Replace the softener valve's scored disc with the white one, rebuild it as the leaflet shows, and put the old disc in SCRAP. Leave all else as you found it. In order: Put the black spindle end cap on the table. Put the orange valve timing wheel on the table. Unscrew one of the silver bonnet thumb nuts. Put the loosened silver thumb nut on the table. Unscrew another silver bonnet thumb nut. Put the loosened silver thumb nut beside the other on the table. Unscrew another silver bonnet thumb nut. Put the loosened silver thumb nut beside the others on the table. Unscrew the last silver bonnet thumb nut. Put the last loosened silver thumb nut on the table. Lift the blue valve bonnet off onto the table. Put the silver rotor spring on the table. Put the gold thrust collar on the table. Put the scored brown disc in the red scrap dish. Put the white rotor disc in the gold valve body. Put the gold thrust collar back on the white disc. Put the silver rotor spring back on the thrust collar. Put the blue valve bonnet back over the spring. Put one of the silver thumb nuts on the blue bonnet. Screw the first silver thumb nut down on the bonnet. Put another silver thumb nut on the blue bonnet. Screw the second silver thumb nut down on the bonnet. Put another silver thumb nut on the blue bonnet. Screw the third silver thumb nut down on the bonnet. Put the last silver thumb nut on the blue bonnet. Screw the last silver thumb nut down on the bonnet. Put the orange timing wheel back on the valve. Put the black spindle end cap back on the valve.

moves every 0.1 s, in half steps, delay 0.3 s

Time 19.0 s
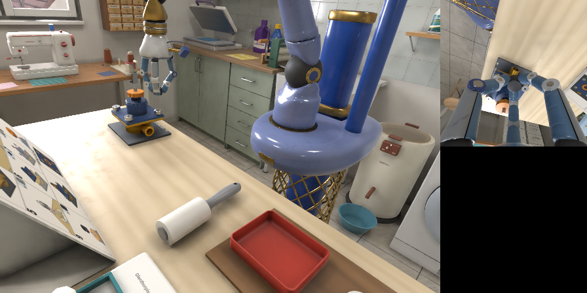C529 R462559438500600501417500444018t500485646i516509645m484509646e536465448

R567528443
R566532445
R565534446
R564538448
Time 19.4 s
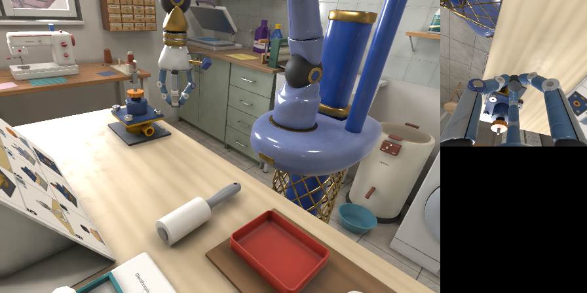C529 R476565425500600501417500445018t500485646i516509645m484509646e544462447

R564542448
R561542449
R556548453
R549556460
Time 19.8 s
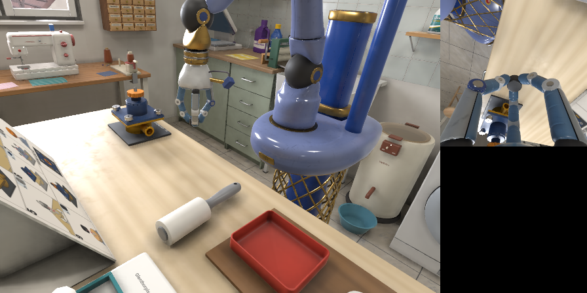C529 R490573414500600501417501445018t500485646i516509645m484509646e547462445

R534560472
R520560484
R507554493
R501542498
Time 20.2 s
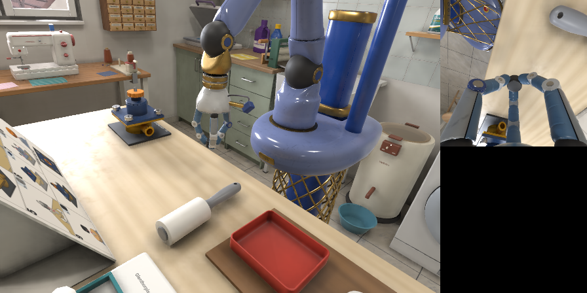C529 R501585405500600501417501445018t500485646i516509645m484509646e545463440

R500528500t500519489i476488485m526486482
R501516503
R500508500
R500502500
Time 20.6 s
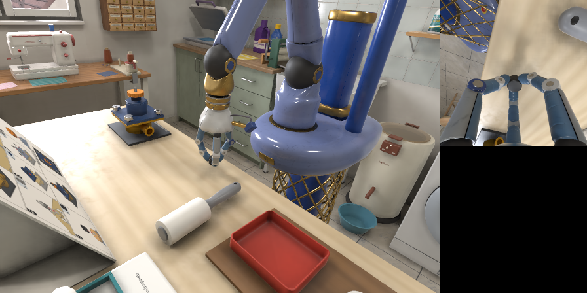C529 R501595404501600501417501445018t500485646i515509645m484509646e539466435

hold
hold
hold
R500502500
R500504500
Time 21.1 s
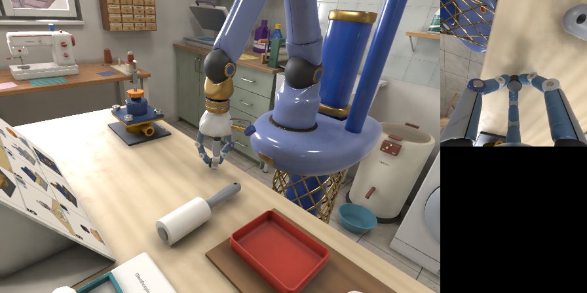C529 R501595404500600500417501444018t500485646i515509645m484509646e539467434

R500504500
R500504500
R499504502
R499504502
R500504500m526487482
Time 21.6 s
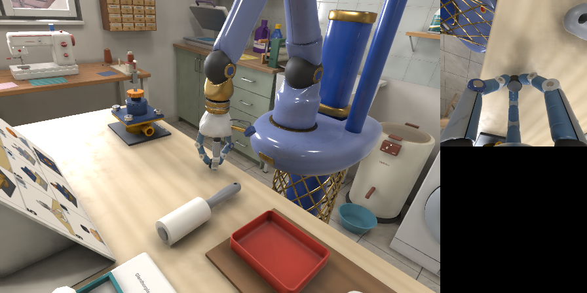C529 R501596404501600501417501444018t500485646i515509645m484509646e538467434

R503504499
R500504500
R500504500
R500504500
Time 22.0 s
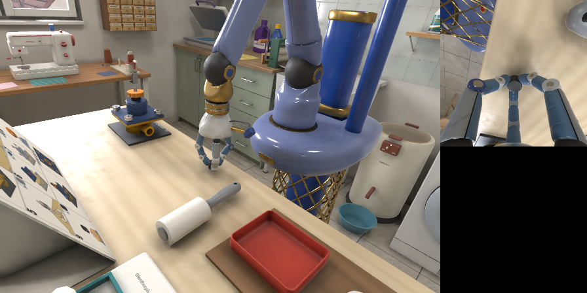C529 R501597404501600501417501444018t500485646i515509645m484509646e537467433

R500504500
R500504500
R500504500
R500504500
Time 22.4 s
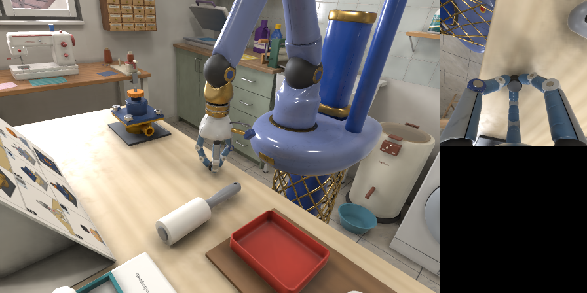C529 R501598404501600501417501444018t500485646i515509645m484509646e537468433

R500504500
hold
R500500500
hold
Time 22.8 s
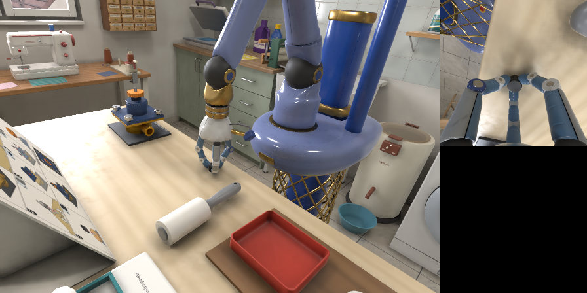C529 R501599404501600501417501444018t500485646i515509645m484509646e536468432

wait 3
Rt500518490m527487482
Rt500510496i486493493m516493492
Rt500501500i498499500m502499500
Rt500499500i501500500m499500500
Rt500499500i501500500m499500500
Rt500498499i501501499m499501499
Rt500498499i501501499m498501499
Rt500490500i507504500m493504500
Rt500489501i509505501m492505501
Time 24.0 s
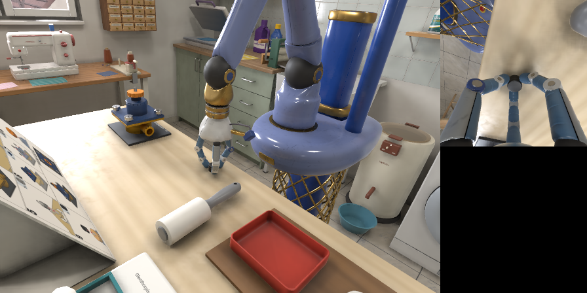C529 R501599404500600500417501444023t500483646i518510646m482511646e536468433

Ri506503501m494503501
Rm498501500
hold
hold
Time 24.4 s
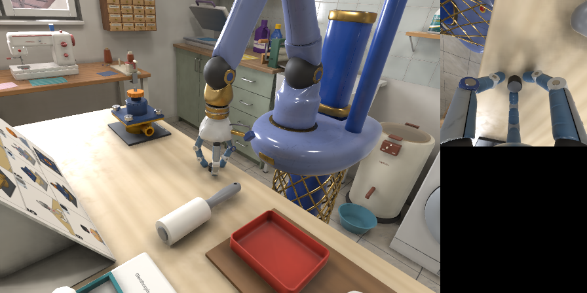C529 R501599404500600501417501444041t500472647i525515646m475515646e536468432

R500494500t500495500i504502500m495502500
R500488500t500489499i509505500m490505500
R500478500t500486499i512507500m487507500
R500468500t500490500
R500456500
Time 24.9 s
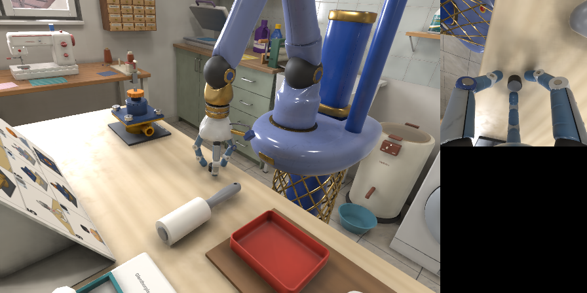C529 R501598404500600500417501444050t500466647i528516646m471516646e537468433

R499446502
R490436508
R478432517
R462436530
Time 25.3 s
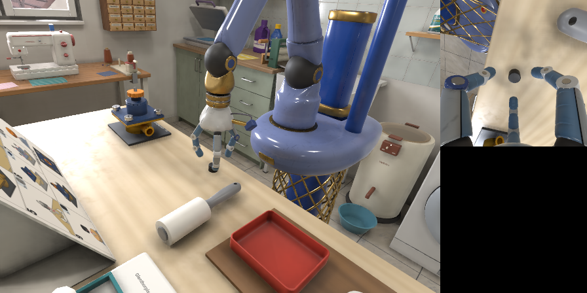C529 R501589404500600500417500444071t500456647i537521646m462522646e543464438

R451444544
R443452549
R440456550
R436456552
